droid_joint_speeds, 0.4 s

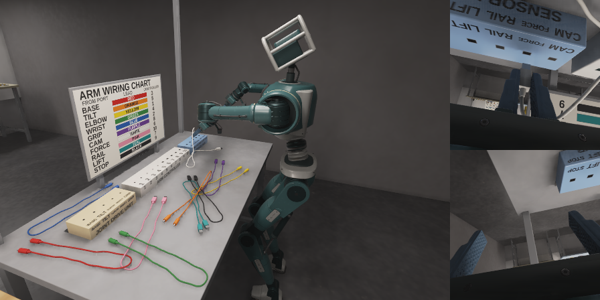R joints 50 84 -47 129 60 -66 48, 462 -345 206, 64 0 -77, 0 100 0, 110. L joints 85 0 -104 84 39 -76 96, 552 -84 108, 72 -2 -70, 2 100 0, 15. Torso joints 405. Base. Camera -38 1204 598, 27 -88 -39, -95 -31 3

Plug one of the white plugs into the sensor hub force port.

[0.00, 0.00, 0.00, 0.00, 0.00, 0.00, 0.00, 0.00, -0.07, -0.04, -0.02, -0.18, -0.04, 0.11, -0.05, 1.00, 0.000, 0.000, 0.000, 0.000]
